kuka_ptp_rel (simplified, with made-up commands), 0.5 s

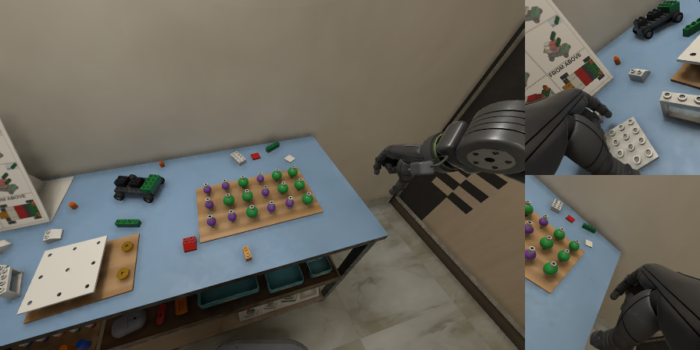R joints 118 81 -106 133 76 -69 45, 432 -270 198, 0 -1 -100, 98 17 -1, 30, tips 13 10 105, 12 69 105, 5 36 63, -8 34 55, -18 33 50. L joints 116 108 -125 60 128 -65 -55, 290 671 32, -1 -26 -97, -100 3 0, 50, tips 13 3 104, 13 -82 105, 5 -36 62, -9 -34 55, -18 -33 50. Torso joints 631. Base. Head 0 46. Camera 132 1 522, 70 0 -72, 0 -100 0

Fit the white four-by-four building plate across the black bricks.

R: GRIP(30.2)
L: PTP_REL {A1 2.06, A2 -0.80, A3 -5.02, A4 -1.64, A5 2.72, A6 1.55, A7 -2.45}
L: GRIP(49.7)
